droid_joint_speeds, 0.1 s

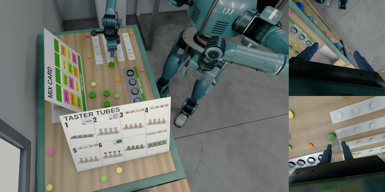R joints 97 70 -113 108 -94 73 78, 411 -351 94, 0 0 -100, -64 -77 0, 31. L joints 115 39 -103 113 -71 86 -109, 396 129 266, 0 0 -100, 0 100 0, 110. Torso joints 429. Base. Camera 936 207 945, -44 -25 -86, -63 78 9

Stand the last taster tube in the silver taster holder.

[-0.04, -0.52, -0.04, 0.25, -0.08, -0.08, 0.78, 0.78, -0.01, 0.00, 0.00, 0.00, -0.01, -0.01, 0.00, 0.00, 0.003, 0.000, 0.000, 0.00]
